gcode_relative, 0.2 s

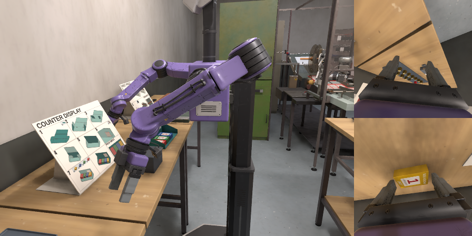R 653 -94 913, 45 1 -89, -1 100 0, 94. L 281 594 993, 33 33 -89, -70 71 0, 70. Base. Camera 12 1158 1374, 16 -95 -27, -99 -16 -3

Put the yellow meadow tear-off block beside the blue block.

T1 G91 G1 X1.4 Y0.1 Z-5.2
